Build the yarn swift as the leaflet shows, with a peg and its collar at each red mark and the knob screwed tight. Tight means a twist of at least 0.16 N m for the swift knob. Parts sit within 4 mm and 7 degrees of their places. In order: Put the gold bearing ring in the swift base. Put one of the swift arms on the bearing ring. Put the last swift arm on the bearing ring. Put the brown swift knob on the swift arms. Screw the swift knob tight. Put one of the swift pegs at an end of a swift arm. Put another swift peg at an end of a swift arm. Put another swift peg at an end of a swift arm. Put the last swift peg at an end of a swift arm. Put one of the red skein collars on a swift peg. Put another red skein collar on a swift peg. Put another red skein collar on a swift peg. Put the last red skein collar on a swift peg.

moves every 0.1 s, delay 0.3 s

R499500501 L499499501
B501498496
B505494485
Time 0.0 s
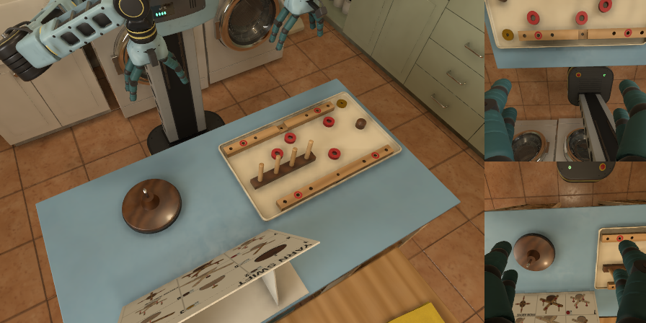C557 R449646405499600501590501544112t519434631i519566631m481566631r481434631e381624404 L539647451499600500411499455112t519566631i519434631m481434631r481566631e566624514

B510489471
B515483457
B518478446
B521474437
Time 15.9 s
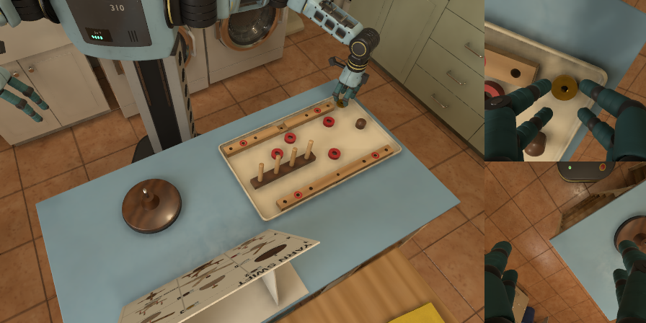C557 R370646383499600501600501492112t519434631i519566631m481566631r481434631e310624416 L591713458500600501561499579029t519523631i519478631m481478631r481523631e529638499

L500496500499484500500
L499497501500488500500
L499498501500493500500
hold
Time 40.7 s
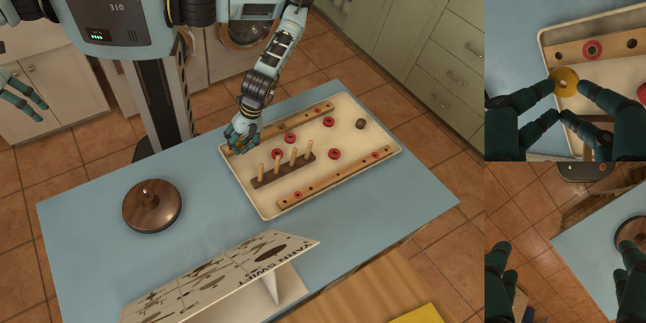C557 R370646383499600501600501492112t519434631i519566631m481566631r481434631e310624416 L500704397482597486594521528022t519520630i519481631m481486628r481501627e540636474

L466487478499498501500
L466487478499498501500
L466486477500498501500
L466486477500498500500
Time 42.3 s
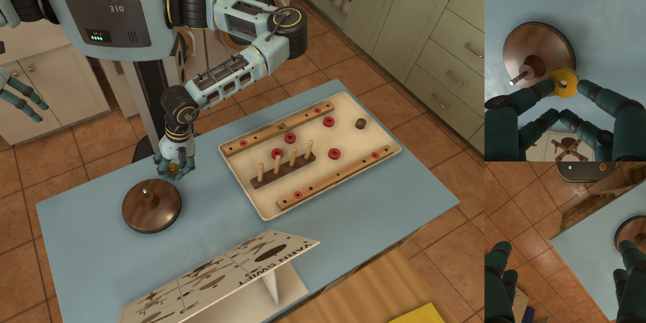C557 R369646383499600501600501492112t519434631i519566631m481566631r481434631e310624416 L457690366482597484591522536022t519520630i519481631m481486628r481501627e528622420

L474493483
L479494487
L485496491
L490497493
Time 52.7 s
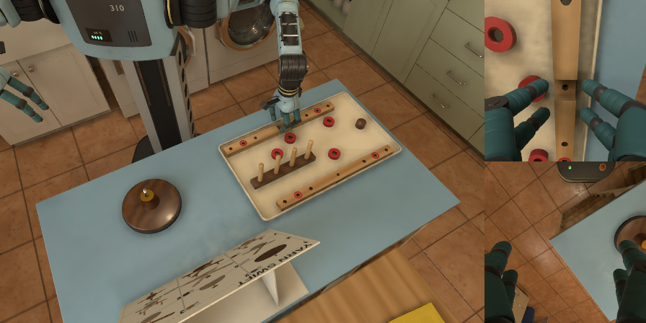C557 R370646383499600501600501492112t519434631i519566631m481566631r481434631e310624416 L535711429499600500452499588035t519525631i519474631m481474631r481525631e527638503

hold
hold
L498499500
hold
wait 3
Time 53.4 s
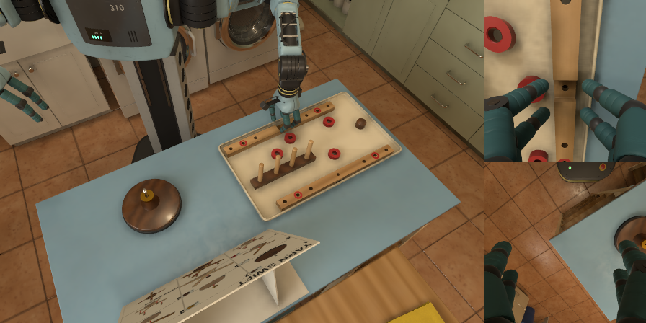C557 R370646383499600501600501492112t519434631i519566631m481566631r481434631e310624416 L535711429499600500452500588035t519525631i519474631m481474631r481525631e527638503

L499501501
L499504501
L499508501
L498511501e504494496
L499512501e505493494
L499513501e506491493
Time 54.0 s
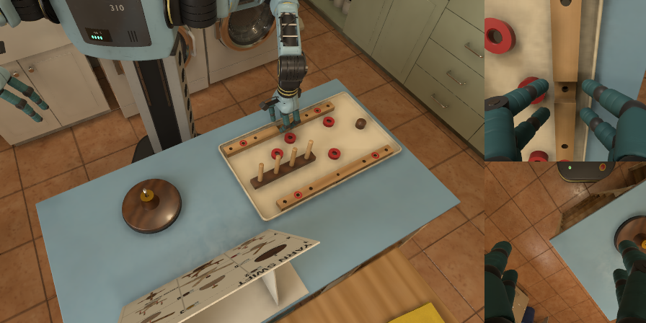C557 R370646383499600501600501492112t519434631i519566631m481566631r481434631e310624416 L535712429499600500452500588035t519525631i519474631m481474631r481525631e527638503

L499511501
L499508501
hold
L499502501
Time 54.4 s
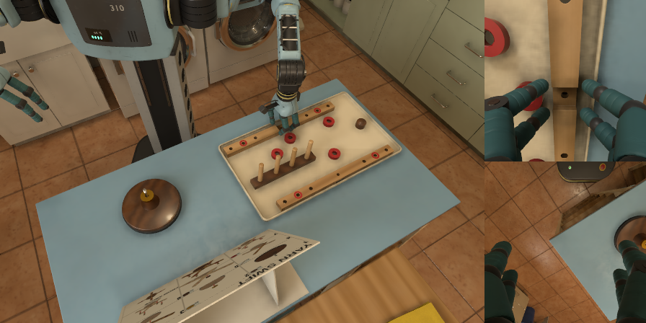C557 R370646383499600501600501492112t519434631i519566631m481566631r481434631e310624416 L535716429499600500452500588035t519525631i519474631m481474631r481525631e528637502

hold
hold
hold
Lt500495500i500505500m500506500r500495500
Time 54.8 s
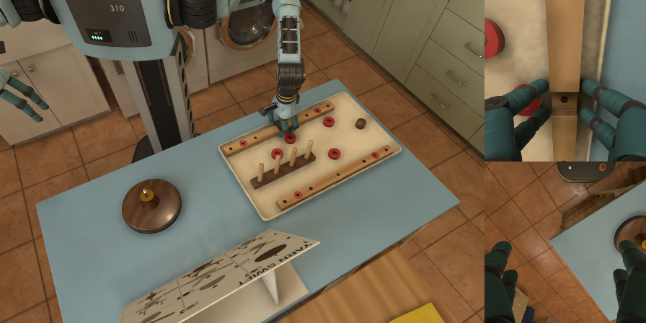C557 R370646383499600501600501492112t519434631i519566631m481566631r481434631e310624416 L535718429499600500452500588035t519525631i519474631m481474631r481525631e529636501

hold
Lt500495500i500505500r500494500
Lt500495500i500501500m500501500r500494500
Lt500496499i500506498m500507498r500494498
Lt500488496i500519493m500519493r500483493
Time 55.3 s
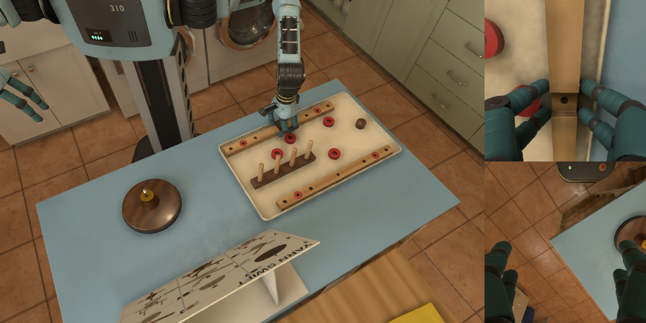C557 R370646383499600501600501492112t519434631i519566631m481566631r481434631e310624416 L535718429499600500452500588028t519522631i519477631m481478632r481522631e529636501

Lt500482492i500530487m500531486r500472487
Lt500479490i500533484m500534483r500469484
Lt500480491
Lr500470485
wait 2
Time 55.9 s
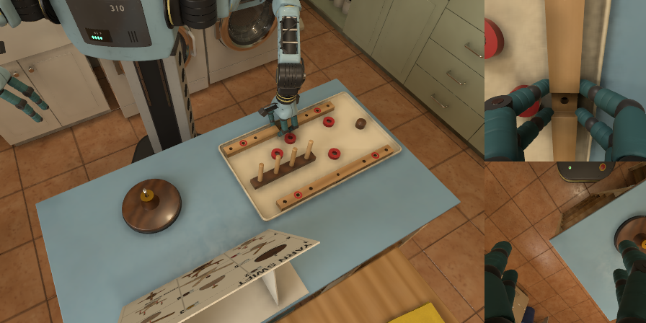C557 R370646383499600501600501492112t519434631i519566631m481566631r481434631e310624416 L535718429499600500452500588024t519519631i519479631m481479631r481519631e529636501

L499497501
L500496501
L500493501
L500491501
L499488500
L497485499
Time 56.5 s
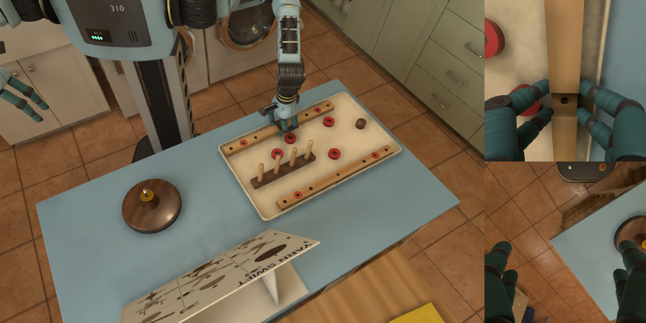C557 R370646383499600501600501492112t519434631i519566631m481566631r481434631e310624416 L535717429499600500452500588023t519519630i519479631m481479631r481519631e529636501

L493481496
L488478492
L482475486e506501490
L478473481e509503486
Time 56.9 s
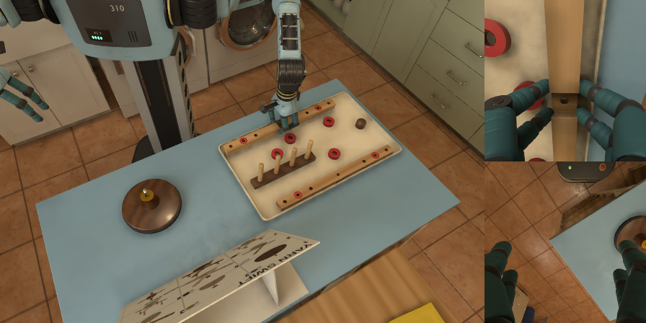C557 R370646383499600501600501492112t519434631i519566631m481566631r481434631e310624416 L534713428499600500452500588023t519519630i519479631m481479631r481519631e528635501

L474471477e512503481
L472470476e513505477
L470470476
L468471475
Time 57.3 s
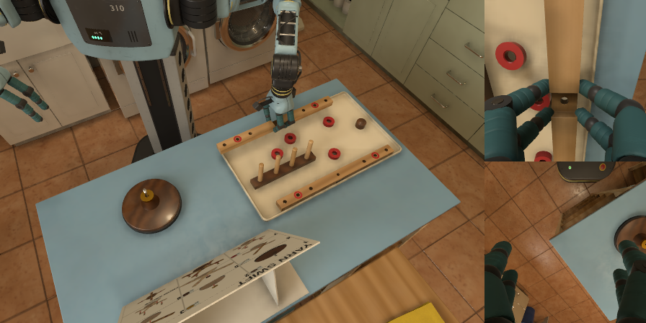C557 R370646383499600501600501492112t519434631i519566631m481566631r481434631e310624416 L528705422500600500452500588023t519519630i519479631m481479631r481519631e531635498

L467474474
L465479473
L462485472
L460489472
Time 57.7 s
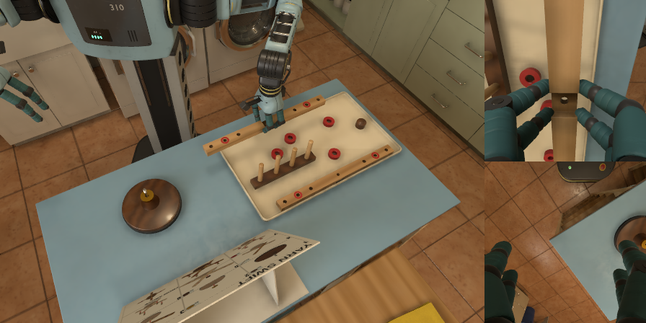C557 R370646383499600501600501492112t519434631i519566631m481566631r481434631e310624416 L518696414500600500452500587023t519519630i519479631m481479631r481519631e535636489

L459492473
L459494473
L460495474
L460495473
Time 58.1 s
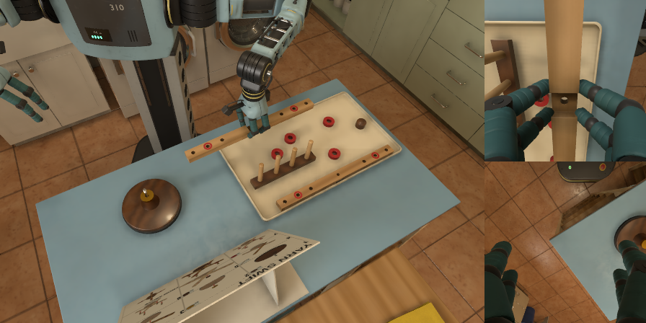C557 R370646383499600501600501492112t519434631i519566631m481566631r481434631e310624416 L508692406500600500452500588023t519519630i519479631m481479631r481519631e539634478

L459495473
L458495472
L458495472
L458495472
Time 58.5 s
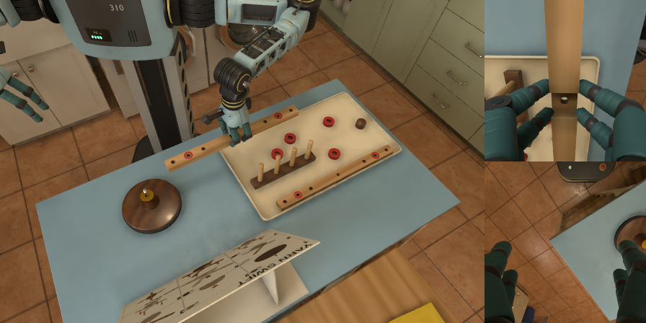C557 R370646383499600501600501492112t519434631i519566631m481566631r481434631e310624416 L494691396500600501452500588023t519519630i519479631m481479631r481519631e541631456

L458496473
L458496473
L458496473e476490451
L459496472e473490453
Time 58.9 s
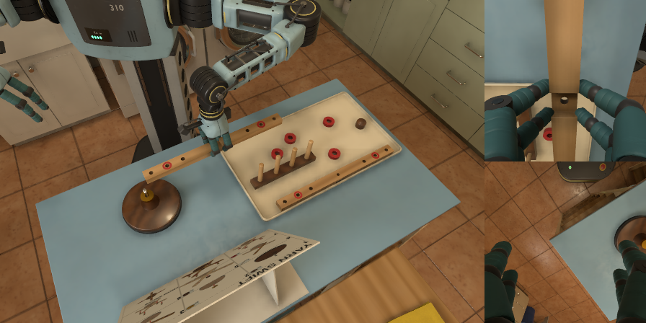C557 R370646383499600501600501492112t519434631i519566631m481566631r481434631e310624416 L482690388500600501452499588023t519519630i519479631m481479631r481519631e539629442

L459496472e471490456
L460495473
L461495474
L463496475
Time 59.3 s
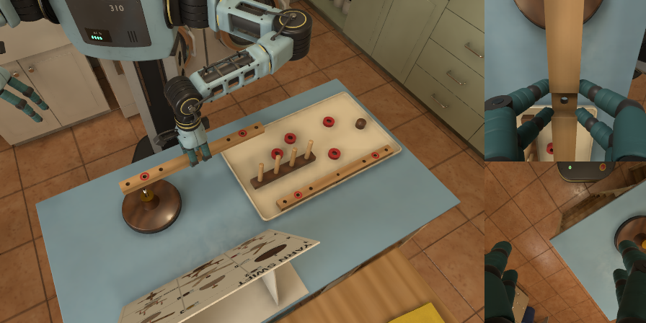C557 R370646383499600501600501492112t519434631i519566631m481566631r481434631e310624416 L467689378500600501452499588023t519519630i519479631m481479631r481519631e529625422

L465497477
L468499478
L470500480
L471501481
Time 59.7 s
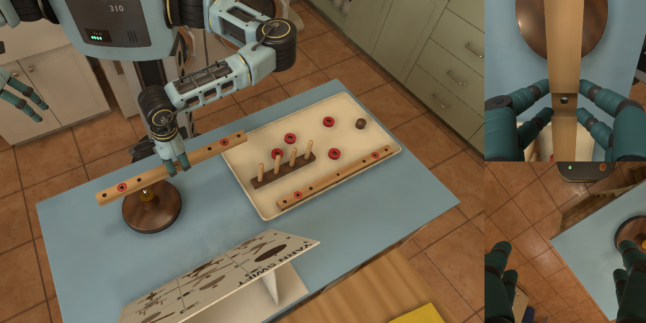C557 R369646383499600501600501492112t519434631i519566631m481566631r481434631e310624416 L457688370500600501452499588023t519519630i519479631m481479631r481519631e522624413

L472502482
L473502483
L477502486e474499485
L481502488
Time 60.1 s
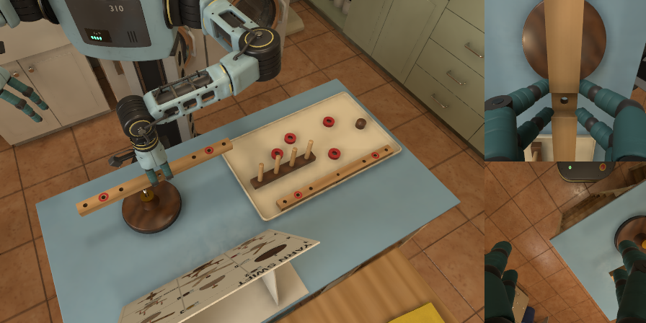C557 R369646383499600501600501492112t519434631i519566631m481566631r481434631e310624416 L447688364500600501452499588023t519519630i519479631m481479631r481519631e512624405

L487503492
L491503495
L495503498
L498502499
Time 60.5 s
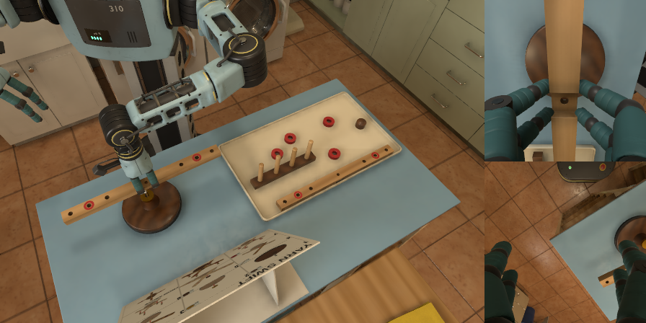C557 R369646383499600501600501492112t519434631i519566631m481566631r481434631e310624416 L439689359500600501452499588023t519519630i519479631m481479631r481519631e503624400

hold
hold
hold
hold
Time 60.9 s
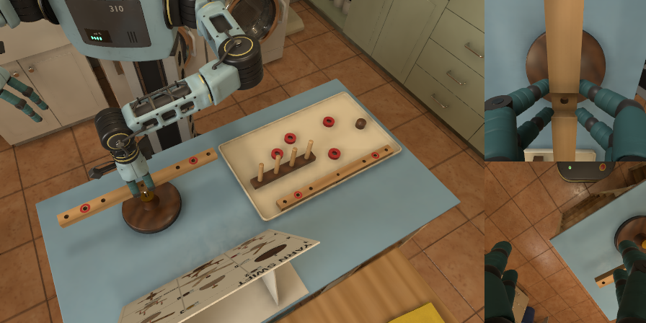C557 R369646383500600501600501492112t519434631i519566631m481566631r481434631e310624416 L437690358500600500452500588023t519519630i519479631m481479631r481519631e502625399

hold
L501499502
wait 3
L500500502
L500501502
L499502502
L499503502
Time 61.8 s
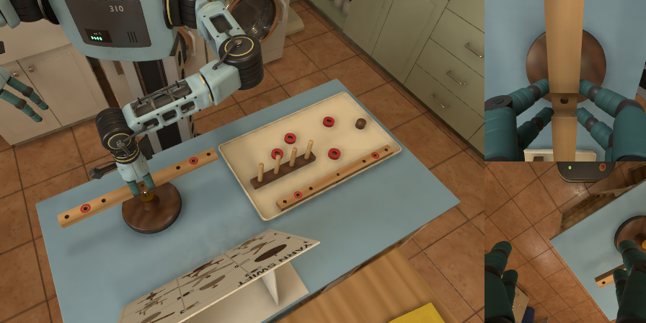C557 R369646383500600501600501492112t519434631i519566631m481566631r481434631e310624416 L438691358500600500452500588023t519519630i519479631m481479631r481519631e502625399

L498504502
L499504502
L499505502
L500505502
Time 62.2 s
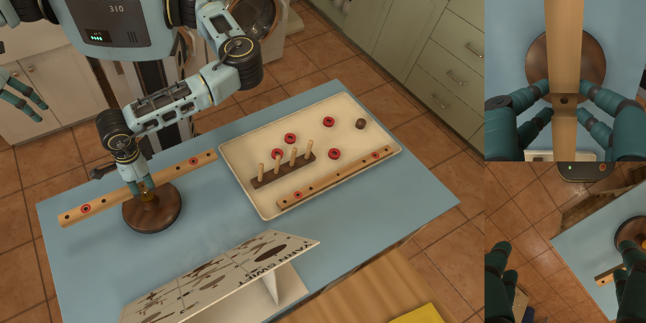C557 R369646383500600501600501492112t519434631i519566631m481566631r481434631e310624416 L437692358500600500452500588023t519519630i519479631m481479631r481519631e502625399

L500505502
L501505501
Lt500482492i500533483m500533483
L500503501
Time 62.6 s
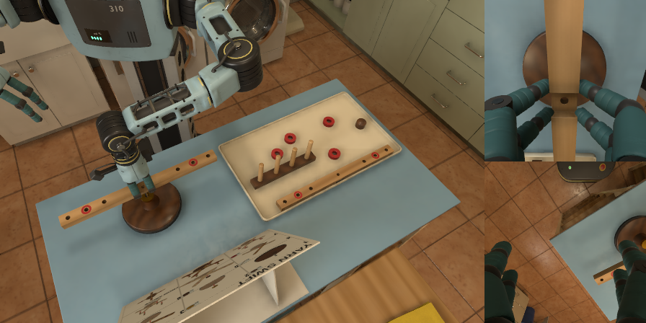C557 R369646383500600501600501492112t519434631i519566631m481566631r481434631e310624416 L437694358500600500452500588023t519519630i519479631m481479631r481519631e502626399

hold
hold
hold
L500501501
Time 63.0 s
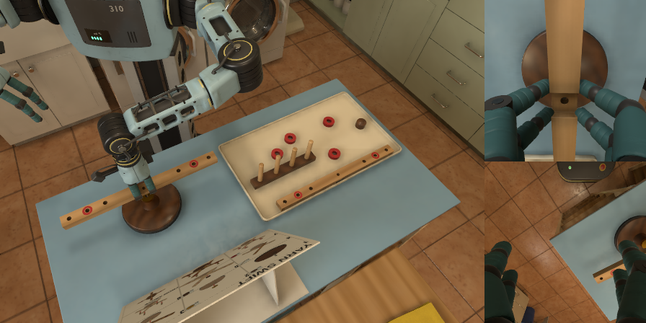C557 R369646383500600501600501492112t519434631i519566631m481566631r481434631e310624416 L437695358500600500452500588023t519519630i519479631m481479631r481519631e502627399

L500503501
L500506501
L500509501
L500511502
L500512502
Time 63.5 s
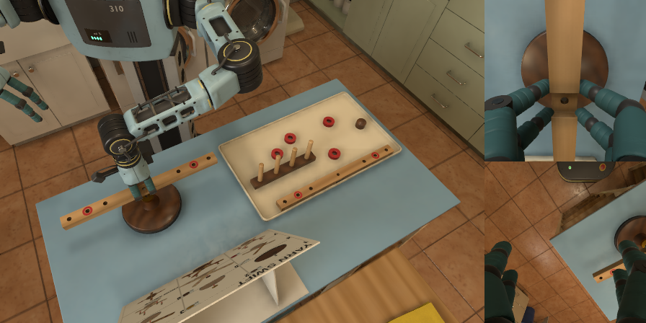C557 R369646383500600501600501492112t519434631i519566631m481566631r481434631e310624416 L437696358500600500452500588023t519519630i519479631m481479631r481519631e501627399

L500513502
L501516502
L501517502t500480492i500531485m500532484r500470485
L500518502
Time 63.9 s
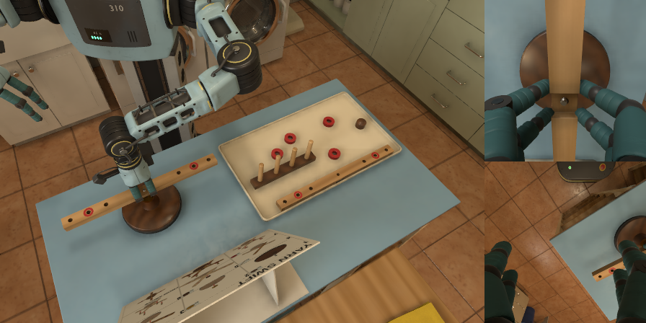C557 R369646383500600501600501493112t519434631i519566631m481566631r481434631e310624416 L437698358500600499452500588023t519519630i519480631m481480631r481519631e501628399

hold
L500503502
hold
hold
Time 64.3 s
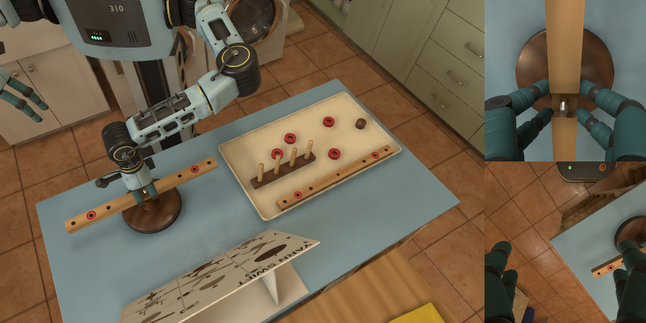C557 R369646382500600502600501492112t519434631i519566631m481566631r481434631e310624416 L437703358500600500452500588023t519519630i519479630m481479631r481519630e501630398

L500499502
hold
hold
hold
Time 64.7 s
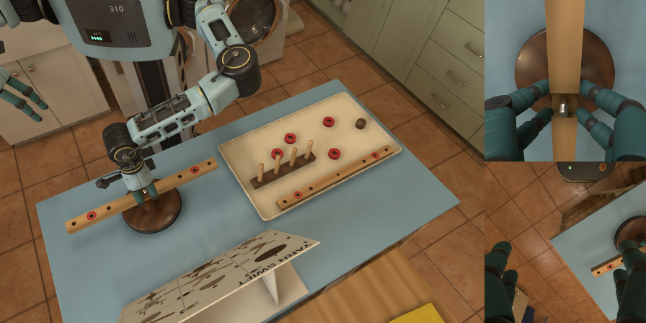C557 R369646383500600501600501492112t519434631i519566631m481566631r481434631e310624416 L437703358500600500452500588023t519519630i519479631m481479631r481519630e501630398

L500500502t500490497i500517494m500517494r500484494
Lt500501500i500501500m500501500r500501500
Lt500502500i500498500m500498500r500502500
Lt500504500i500496500m500496500r500504500
Lt500508500i500493500m500493500r500509500
Lt500508501i500492500m500492500r500509500
Li500495500m500494500
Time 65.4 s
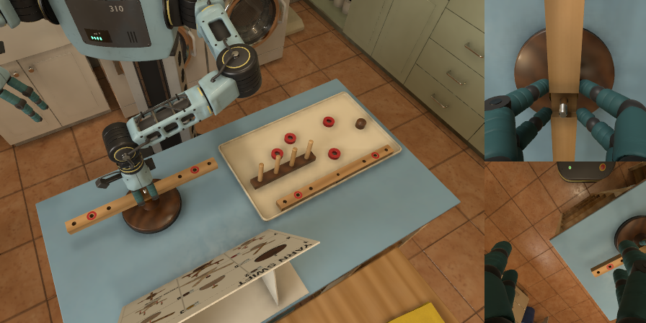C557 R369646383500600501600501492112t519434631i519566631m481566631r481434631e310624416 L437702358500600500452500588028t519521630i519477631m481477631r481521631e501630398

Lm500498500
hold
Lt500501500
hold
